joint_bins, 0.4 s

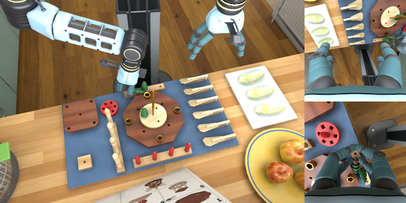R joints 86 20 -103 97 -95 89 90, 420 -65 52, -4 -21 -98, -98 20 0, 0, tips 19 -4 131, 19 8 131, -19 14 131, -19 -12 131. L joints 103 51 -85 105 -78 102 -34, 451 201 258, 0 0 -100, 0 -100 0, 112, tips 19 66 131, 19 -66 131, -19 -66 131, -19 66 131. Torso joints 787. Base. Camera 886 -4 738, -51 4 -86, 8 100 0

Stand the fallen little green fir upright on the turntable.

132 131 131 132 131 132 128 0 128 128 128 128 128 128 128 128 128 128 128 128 128 128 128 128 128 128 128 255 128 128 128 128 128 128 128 128 128 128 128 128 128 128 128 128
